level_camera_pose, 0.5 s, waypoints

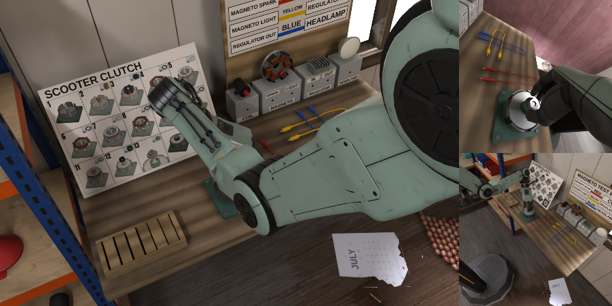R -31 751 679, 0 100 0, 100 0 -4, 36, tips 19 28 149, 30 84 150, 8 84 150, -13 49 80. Camera 856, -4 72 69, 100 6 0
R492688420500600500600500496036t500500500i500500500m500500500r500500500

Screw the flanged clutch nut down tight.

R492688420500600500572500569036
